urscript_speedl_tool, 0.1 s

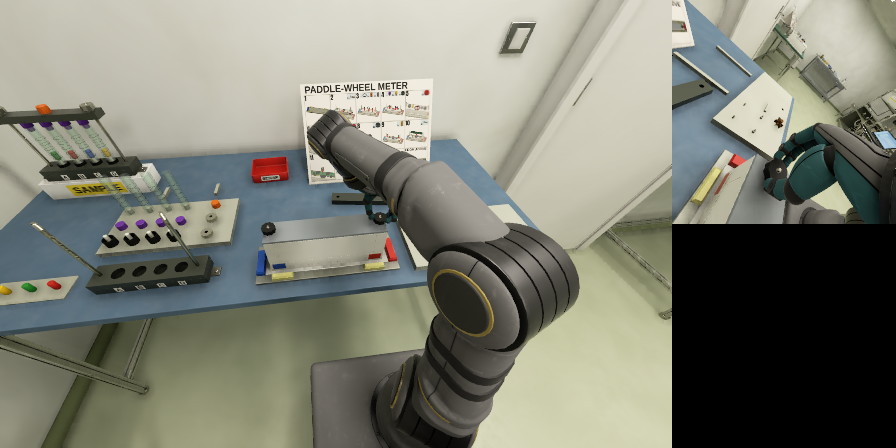R 98 391 387, 0 100 0, 99 0 -11, 22, tips 12 21 104, 20 55 105, 5 56 106. Base. Head -7 47. Camera 529, 0 73 68, 100 0 0

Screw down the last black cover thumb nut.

speedl(in_tool([0.000, 0.000, 0.000, 0.00, 0.00, 0.00]), a=5)
rq_move(179)
set_thumb([-0.005, -0.077, 0.011])
set_index([0.006, 0.047, 0.006])
set_middle([0.001, 0.051, 0.010])
set_base([0.000, 0.000, 0.00])
set_head([0.00, 0.00])
